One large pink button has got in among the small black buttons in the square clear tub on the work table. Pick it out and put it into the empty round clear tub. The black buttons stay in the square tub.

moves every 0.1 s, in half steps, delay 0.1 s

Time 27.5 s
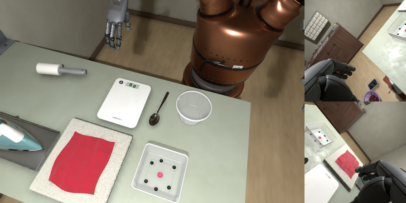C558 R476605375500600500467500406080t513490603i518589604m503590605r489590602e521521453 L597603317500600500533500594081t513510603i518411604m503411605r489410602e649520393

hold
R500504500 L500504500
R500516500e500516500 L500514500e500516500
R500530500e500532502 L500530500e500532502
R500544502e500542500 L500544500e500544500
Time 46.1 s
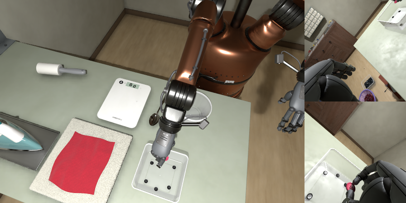C558 R509653294505600494448497415007t515525590i515552592m505537554r491536548e542584389 L597630317500600500533500594081t513510603i518411604m503411605r489410602e649547393

R520496534
R523498535
R523498539
R525496541
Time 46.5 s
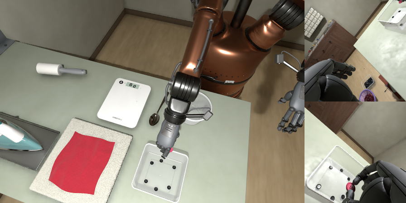C558 R514653301505600493448497415007t515525590i515552592m505537554r491536548e546575393 L597630317500600500533500594081t513510603i518411604m503411605r489410602e649547393

R526494543
R528494545
R528496547
R528498547
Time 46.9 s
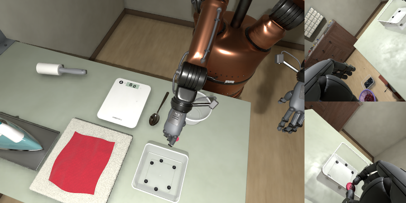C558 R519652310505600493448497415007t515525590i515552592m505537554r491536548e551566398 L597630317500600500533500594081t513510603i518411604m503411605r489410602e649547393

R526498549
R526498551
R526500551
R526504549
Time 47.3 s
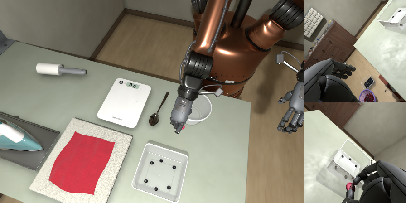C558 R525652321505600493448497415007t515525590i515552592m505537554r491536548e556559404 L597630317500600500533500594081t513510603i518411604m503411605r489410602e649547393

R528502545
R527502543
R525502541
R525504541
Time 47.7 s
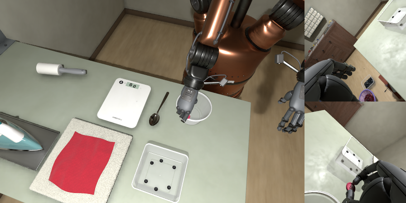C558 R531652330505600493448497415007t515525590i515552592m505537554r491536548e561555409 L597630317500600500533500594081t513510603i518411604m503411605r489410602e649547393

R525506539t499503498i501495497
R521510536
R520512534
R518514532
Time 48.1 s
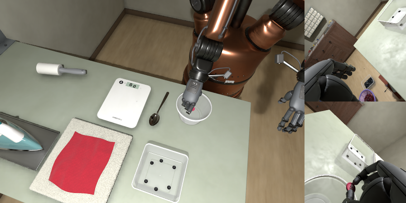C558 R536654338505600493448497415007t515525590i515552592m505537554r491536548e566553412 L597630317500600500533500594081t513510603i518411604m503411605r489410602e649547393

R517514526
R513514523
R510514519
R510514517
